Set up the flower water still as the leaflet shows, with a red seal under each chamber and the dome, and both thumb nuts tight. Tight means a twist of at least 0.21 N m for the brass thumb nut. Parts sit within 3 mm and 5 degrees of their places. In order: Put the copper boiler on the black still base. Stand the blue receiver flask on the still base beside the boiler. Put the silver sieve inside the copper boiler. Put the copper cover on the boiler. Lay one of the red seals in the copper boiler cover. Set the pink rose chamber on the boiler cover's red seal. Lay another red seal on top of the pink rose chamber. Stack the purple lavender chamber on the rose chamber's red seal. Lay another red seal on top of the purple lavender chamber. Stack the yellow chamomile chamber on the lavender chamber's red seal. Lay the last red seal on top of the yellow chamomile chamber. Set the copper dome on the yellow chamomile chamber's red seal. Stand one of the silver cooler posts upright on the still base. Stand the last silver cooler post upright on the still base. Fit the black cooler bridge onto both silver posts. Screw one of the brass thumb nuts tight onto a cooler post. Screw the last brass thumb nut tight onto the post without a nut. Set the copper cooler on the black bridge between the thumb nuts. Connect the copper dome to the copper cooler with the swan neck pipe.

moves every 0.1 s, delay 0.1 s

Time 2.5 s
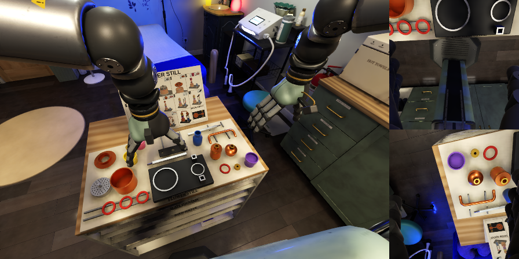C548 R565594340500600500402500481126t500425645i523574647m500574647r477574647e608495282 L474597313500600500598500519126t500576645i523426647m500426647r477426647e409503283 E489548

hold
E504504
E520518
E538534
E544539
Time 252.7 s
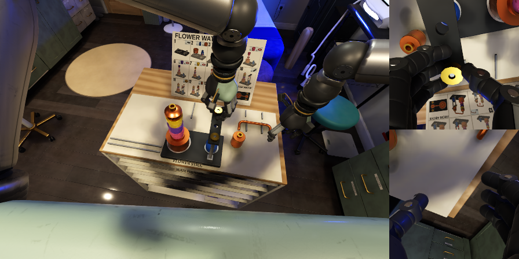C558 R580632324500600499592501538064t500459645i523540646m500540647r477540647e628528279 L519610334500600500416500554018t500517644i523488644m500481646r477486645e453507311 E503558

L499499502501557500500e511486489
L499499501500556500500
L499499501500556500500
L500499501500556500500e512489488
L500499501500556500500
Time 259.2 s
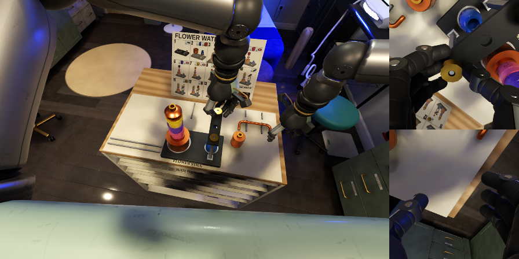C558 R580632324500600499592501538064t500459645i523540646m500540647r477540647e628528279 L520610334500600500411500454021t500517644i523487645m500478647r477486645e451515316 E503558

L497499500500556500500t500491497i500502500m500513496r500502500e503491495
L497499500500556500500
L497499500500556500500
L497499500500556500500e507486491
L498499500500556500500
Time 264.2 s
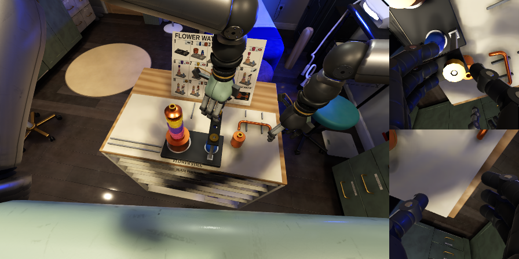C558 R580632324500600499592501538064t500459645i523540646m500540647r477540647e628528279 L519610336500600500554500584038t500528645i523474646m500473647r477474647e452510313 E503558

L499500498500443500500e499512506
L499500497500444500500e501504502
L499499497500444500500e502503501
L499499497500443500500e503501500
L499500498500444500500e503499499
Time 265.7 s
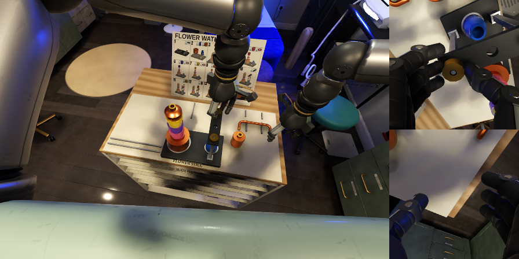C558 R580632324500600499592501538064t500459645i523540646m500540647r477540647e628528279 L520610335500600500444500417023t500521645i523482646m500480647r477482647e451517317 E503558

L499499498500501500500t500491497i500504499m500506498r500504499
L499499498500509500500t500488495i500505498m500508497r500506498
L498499498500529500500e503492496
L497499498500548500500t500489496i500504499m500510497r500504499
L497499498501555500500m500511497e503486493
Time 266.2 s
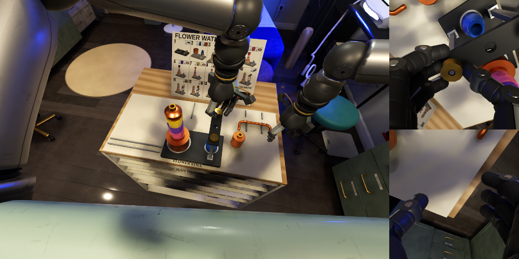C558 R580632324500600499592501538064t500459645i523540646m500540647r477540647e628528279 L520610334500600500422500437021t500518644i523486645m500479647r477487645e451515316 E503558

L497499499500555500500t500491497
L496499499500556500500m500512497
L497499500500557500500m500513497r500501500
L497499500500556500500
L498499500500556500500
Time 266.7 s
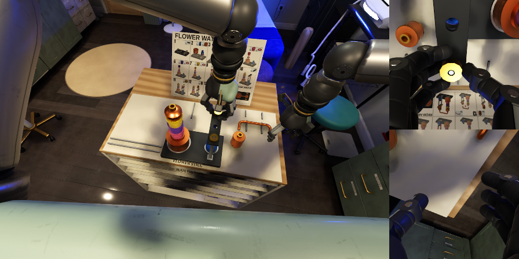C558 R580632324500600499592501538064t500459645i523540646m500540647r477540647e628528279 L519610335500600500411500546021t500517644i523488644m500479647r477489645e453507311 E503558

L498499500500556500500e508487490
L498499501500556500500
L498499501500556500500
L499499501501556500500
L499498500501556500500e513487488
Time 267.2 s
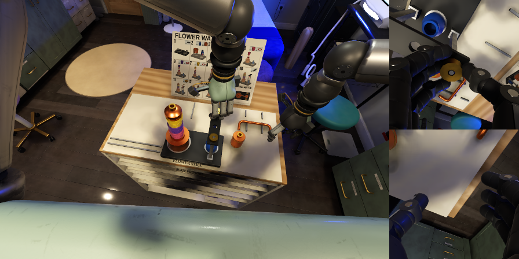C558 R580632324500600499592501538064t500459645i523540646m500540647r477540647e628528279 L519610336500600500486500599021t500517644i523488644m500479647r477490645e456501307 E503558

L499499500500556500500
L500499500500556500500e509495494
L501499500501556500500e504501500
L501499500500556500500t500491497i500501500m500514495e501504503
L501499500500556500500e502503501
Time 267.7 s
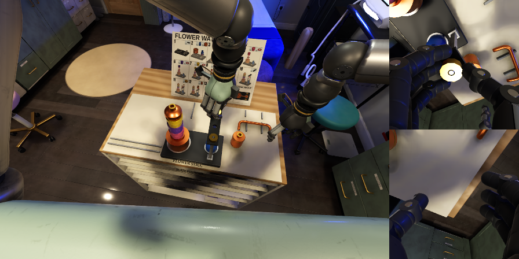C558 R579632324500600499592501538064t500459645i523540646m500540647r477540647e628528279 L520610336500600500585501552021t500517644i523488644m500479648r477490645e460497304 E503558

L501499500500556499500e503501500
L500499499500556499500e502501501
L500499498500557500500e500503502
L500499497501557500500e501503501
L500499497500556499500e502501500
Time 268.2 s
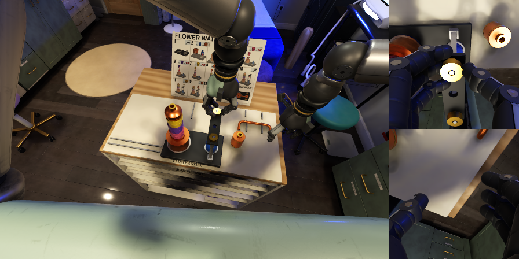C558 R580632324500600499592501538064t500459645i523540646m500540647r477540647e628528279 L520610336500600500592500461021t500518644i523489644m500479647r477490645e461497304 E503558

L500499497500556500500e501501501
L499500497500556500500
L499500497500556500500t500493498m500509498
L498499496500556500500t500498500m500502500
L498499497500549500500t500501500m500499500
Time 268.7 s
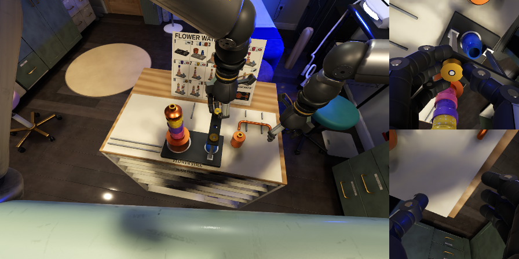C558 R580632324500600499592501538064t500459645i523540646m500540647r477540647e628528279 L521610335500600500511500401021t500518644i523489644m500479647r477490645e463496301 E503558

L498499498500529499500i500499500r500499500
Lt500501499i500498500m500500499r500498500
Lt500501500m500500499
Lt500504500i500495500m500497500r500495500
Lt500509500i500489501m500493500r500488501
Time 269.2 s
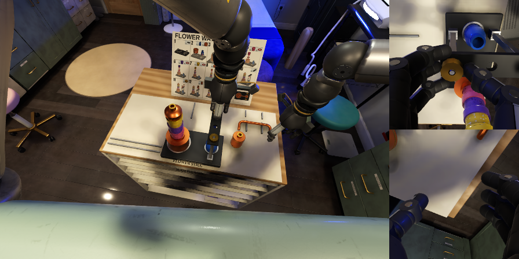C558 R580632324500600499592501538064t500459645i523540646m500540647r477540647e628528279 L520610334500600500475500403025t500520644i523488644m500477647r477488645e465493298 E503558

Li500488502r500487502
Li500490502m500497500
Lt500503500m500501499
Lr500497500
L499499499500501500500i500498500
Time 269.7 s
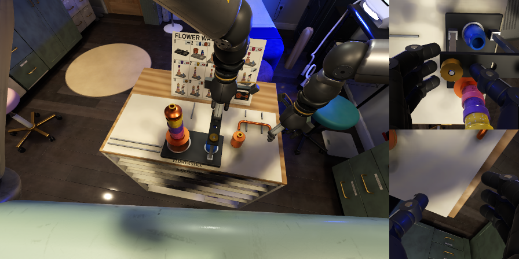C558 R580632324500600499592501538064t500459645i523540646m500540647r477540647e628528279 L520610334500600500476500403038t500528644i523475646m500472647r477475647e464493298 E503558

L499499500500493500500m500501500
L499499501500470500500
L498500502500451500500
L498500502500444500500
L499500501500444500500
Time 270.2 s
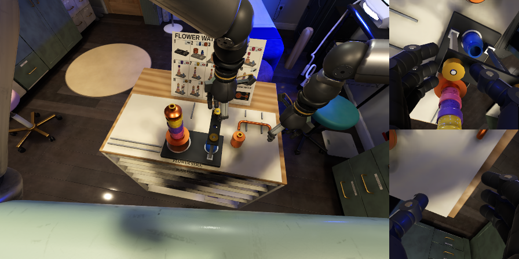C558 R579632324500600499592501538064t500459645i523540646m500540647r477540647e628528279 L520610335500600500536500407037t500528644i523473646m500473646r477474646e461497303 E503558

L499500499500444500500
L498499499500444500500
L497499500500444500500
L497499500500443500500
L497500499500444500500
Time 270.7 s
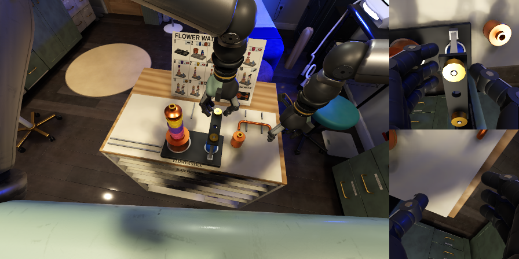C558 R580632324500600499592501538064t500459645i523540646m500540647r477540647e628528279 L520610336500600500599500486037t500528644i523473646m500473646r477474646e455504310 E503558

L498500499500444500500
L498499498500444500500
L498499498500444500500e497513507
L497499498500443500500
L498499497500444500500
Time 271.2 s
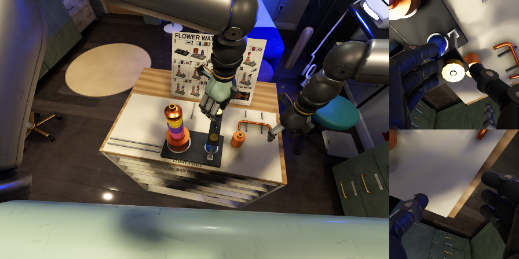C558 R580632324500600499592501538064t500459645i523540646m500540647r477540647e628528279 L519610336501600500561500580037t500528644i523473646m500473646r477474646e451512314 E503558

L498499498500443500500e499512506
L498500498499443500500e502504502
L499500497500444500500e502503501
L499499497500444500500e503501500
L499499497500443500500e502503501
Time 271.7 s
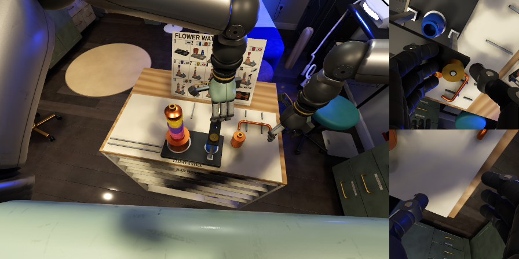C558 R580632324500600499592501538064t500459645i523540646m500540647r477540647e628528279 L519610335500600500470500595037t500528644i523473646m500473646r477474646e450515316 E503558

L500499498500443500500e503501500
L500500498500444500500e503499499
L500499498500443500500e502500500
L500499498500443500500e502502501
L500499499500443499500t500498500i500502500m500502500r500502500e502501500
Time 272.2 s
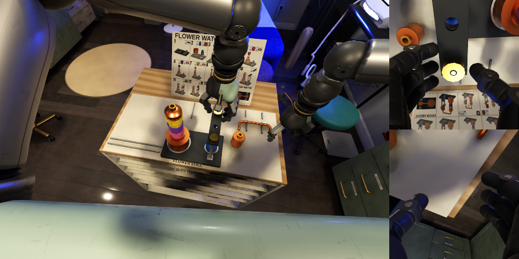C558 R580632324500600499592501538064t500459645i523540646m500540647r477540647e628528279 L520610334500600500400500509037t500528644i523473646m500473646r477474646e451515316 E503558

L500499499500444499500t500495500i500506500m500506500r500506500e503498499
L500499499500444500500t500491500i500509500m500509500r500509500e503501500
L500499499500444500500t500489500i500511500m500511500r500511500
L500500499500452500500t500499500i500501500m500501500r500501500e501505502
L499499499500475500500t500493498i500502499m500503499r500502499
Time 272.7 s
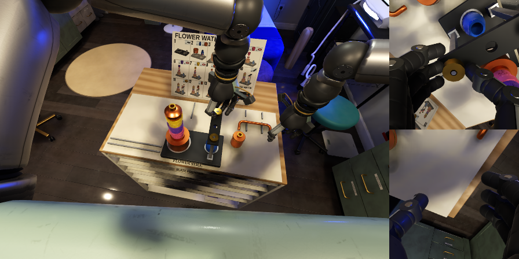C558 R580632324500600499592501538064t500459645i523540646m500540647r477540647e628528279 L520610335500600500434500425023t500521645i523482646m500480647r477483647e451516316 E503558

L499499498t500485493i500505497m500508496r500505497e502496498
L498500497500501500500t500478490i500510496m500513495r500510496e501497498
Lt500481491
L499499498500502500500t500482492i500507498m500518494r500507498
L498499498500510500500t500484493m500520494
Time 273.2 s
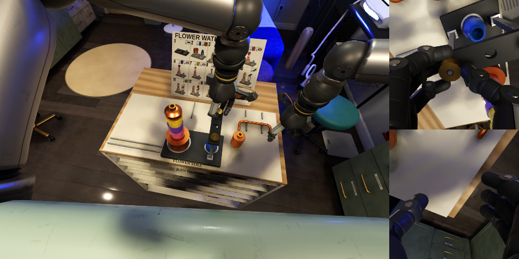C558 R580632324500600499592501538064t500459645i523540646m500540647r477540647e628528279 L520610334500600500443500418021t500516643i523490643m500477647r477490643e452514316 E503558

L497498498500531500500i500503500m500521494r500503500
L496498498500549500500e502488494
L496499499500556500500t500484493m500522493r500502500e504485492
L496499499500555500500e505486492
L496499500500556500500i500502500m500524493e506487492
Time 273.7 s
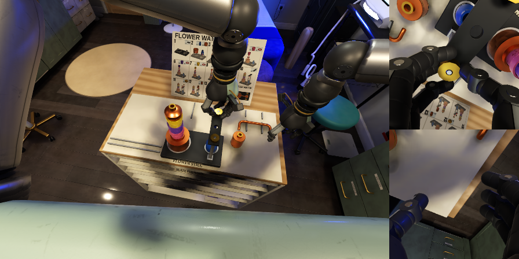C558 R580632324500600499592501538064t500459645i523540646m500540647r477540647e628528279 L519610334500600501403500477020t500514643i523494643m500477647r477494643e452510313 E503558

L497499500500556501500e507488492
L497499501500557501500
L498500501500556501500e511487490
L498500501500556500500
L498500501500556501500
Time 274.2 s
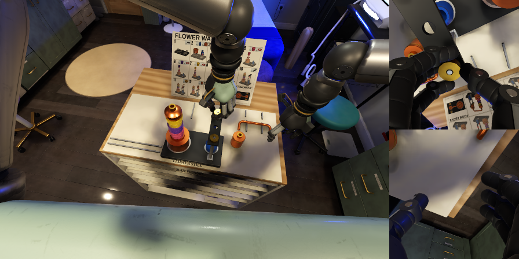C558 R579632324500600499592501538064t500459645i523540646m500540647r477540647e628528279 L518610335501600500440500580020t500515643i523495643m500477647r477495642e455501307 E503558

L499500501500556501500e515489488
L500500501501556500500
L500500501501557500500t500483493i500501500m500524492r500501500e508497495
L501500500501557500500e504503501
L501500500501556500500e503504502
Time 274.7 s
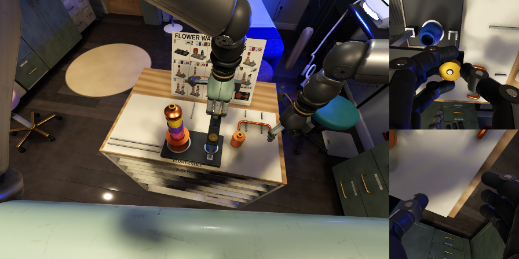C558 R579632324500600499592501538064t500459645i523540646m500540647r477540647e628528279 L519610337500600499530501595020t500515643i523496643m500477647r477495642e459497304 E503558

L501500500501556500500e503504502
L502500499501557500500t500482492m500525491r500502500e504502501
L502500499501556499500e504501500
L501500499501557499500e502502501
L501500498501557499500i500501500m500523493e502502500
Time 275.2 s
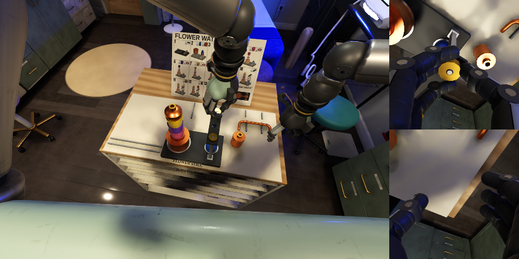C558 R579632324500600499592501538064t500459645i523540646m500540647r477540647e628528279 L520610336500600500598500521020t500514644i523496642m500477647r477497642e461498304 E503558

L501500498500557499500m500525491r500501499e503501500
L501501498500552500500m500527490e502502501
L500501498501537500500m500529489r500497501e500503503
L499501498500525499500t500483492m500526491r500494503
L499501499500519499500m500530489r500496503
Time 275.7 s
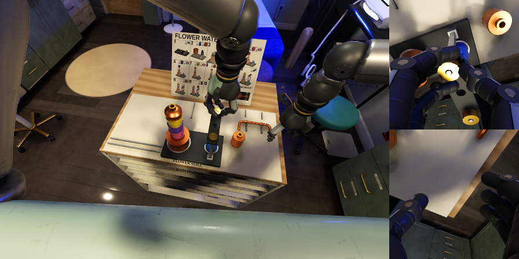C558 R579632324500600499592501538064t500459645i523540646m500540647r477540647e628529280 L521610335499600500580501440020t500514643i523497642m500476648r477499641e461498304 E503558

L499500499500519499500m500526491r500501500e500501500
L499500499500519499500e498504503
L499500500500494500500m500528490e502501500
Lm500530488r500499500
hold
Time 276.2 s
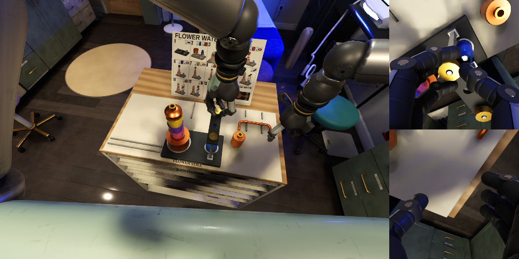C558 R580632324500600499592501538064t500459645i523540646m500540647r477540647e628528279 L521610335499600500572501430020t500514644i523497642m500476648r477499642e462497303 E503558

hold
hold
L499500499500499499500t500490496m500518495
L500500499500498499500t500498499m500503499
L500499499500498500500t500501500i500499500m500499500
L500499500r500499500
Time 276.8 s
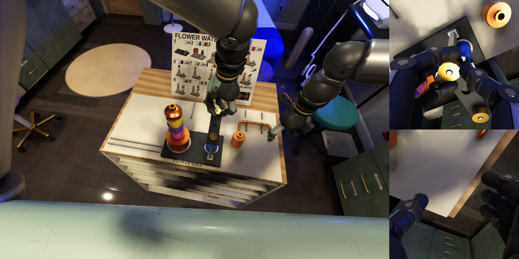C558 R580632324500600499592501538064t500459645i523540646m500540647r477540647e628528279 L521610335499600500573501431022t500515644i523497642m500475648r477499641e462497303 E503558

Lt500501500i500498500r500498500
L500499500t500501500i500498500m500499500
Lt500504500i500495501m500496500r500494501
L500498500t500510501i500486503m500494499r500481504
L500491500t500513501i500481504m500493499r500478505
R498499499 L499483500500499499500i500482503r500469505
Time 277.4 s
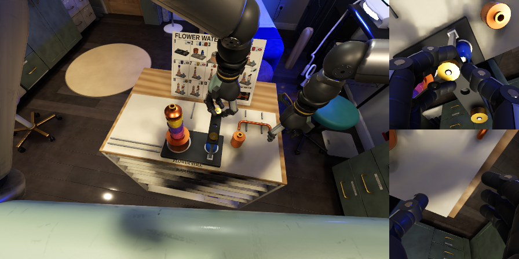C558 R580632324500600499592501538064t500459645i523540646m500540647r477540647e628528279 L522610335499600500573501432030t500519644i523492643m500471648r477495641e463497303 E503558

R491500500 L496480501500495499500i500488501m500498499r500471503
R482500502 L492482502500489500500i500493500m500501499r500490501
R469501504 L486485504500481500500i500496500m500502499r500502500
R458503505 L482487507500475500500m500503500
R453504506 L478492508500473500500m500503500r500505500
